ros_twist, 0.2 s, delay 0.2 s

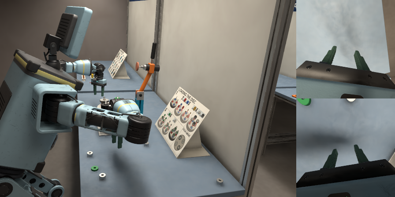R 365 -197 60, 0 0 -100, 0 100 0, 52. L 593 532 81, 0 0 -100, -52 85 0, 56. Base. Camera -208 -1250 719, 55 77 -32, 82 -56 6

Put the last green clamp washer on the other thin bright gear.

right_twist: {linear: {x: 0.000, y: 0.000, z: 0.000}, angular: {x: 0.00, y: 0.00, z: 0.00}}
right_gripper: {position: 0.052}
left_twist: {linear: {x: 0.000, y: 0.000, z: 0.000}, angular: {x: 0.00, y: 0.00, z: 0.00}}
left_gripper: {position: 0.056}
cmd_vel: {linear: {x: 0.001, y: 0.007}, angular: {z: -0.05}}
